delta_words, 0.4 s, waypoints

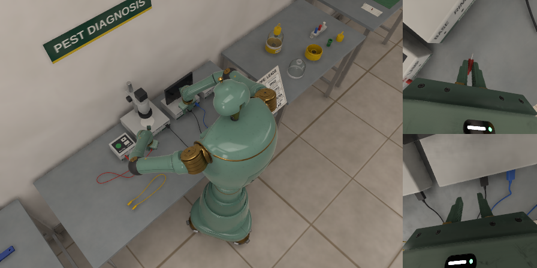R -91 1757 1254, -7 99 8, 73 0 68, 34. L -305 1785 988, 6 98 20, 96 0 -27, 11. Base. Camera 1854, 0 85 52, 100 0 0

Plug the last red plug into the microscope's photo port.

R left 1 away 1 L right 40 up 10 away 60 ccw 31 close 11 B500500500
